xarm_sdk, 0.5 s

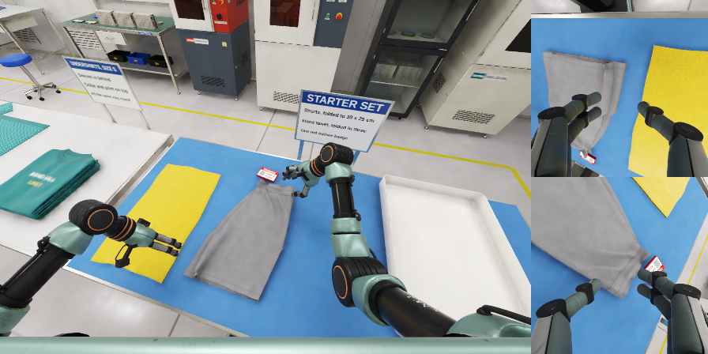R 593 -97 152, 22 45 -87, 84 36 40, 49, tips 0 -34 146, 12 33 147, -12 33 147. L 358 305 134, 4 -34 -94, 23 92 -33, 49, tips 0 34 145, 12 -33 147, -12 -33 147. Base. Head 0 50. Camera 131 -1 756, 64 0 -77, 0 -100 0
right.set_servo_cartesian([593.0, -96.9, 152.4, 155.0, -17.3, 121.3])
right.set_gripper_position(332)
right.move_thumb(0.0, -33.7, 145.6)
right.move_index(11.5, 32.8, 146.9)
right.move_middle(-11.5, 32.6, 146.7)
left.set_servo_cartesian([357.8, 305.4, 134.1, -160.8, 6.5, 167.9])
left.set_gripper_position(333)
left.move_thumb(0.0, 33.7, 145.4)
left.move_index(11.5, -32.7, 146.6)
left.move_middle(-11.5, -32.8, 146.5)
base.move(0.0, 0.0, 0.0)
head.move(0.1, 50.1)

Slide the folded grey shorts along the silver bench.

right.set_servo_cartesian([593.0, -95.4, 152.8, 155.1, -17.2, 121.3])
right.set_gripper_position(333)
right.move_thumb(0.0, -33.1, 145.6)
right.move_middle(-11.5, 32.8, 146.7)
left.set_servo_cartesian([357.7, 307.1, 133.8, -160.7, 6.5, 167.9])
left.set_gripper_position(336)
left.move_thumb(0.0, 33.2, 145.4)
left.move_index(11.5, -32.3, 146.7)
left.move_middle(-11.5, -33.1, 146.6)
base.move(-59.4, 126.6, -9.8)
